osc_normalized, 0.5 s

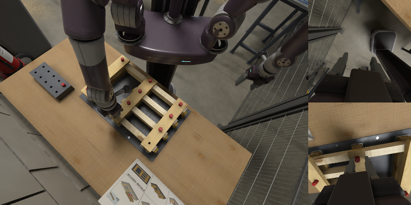R 386 -233 137, 0 0 -100, -59 -81 0, 31. L 188 404 156, 0 0 -100, -20 -98 0, 69. Base. Camera 562 -85 768, -36 4 -93, -6 100 7

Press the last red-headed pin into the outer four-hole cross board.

[-0.289, -0.592, 0.042, 0.000, 0.000, 0.000, 0.33, -0.001, -0.002, 0.001, 0.000, 0.000, 0.000, -0.47, 0.000, 0.000, 0.000]
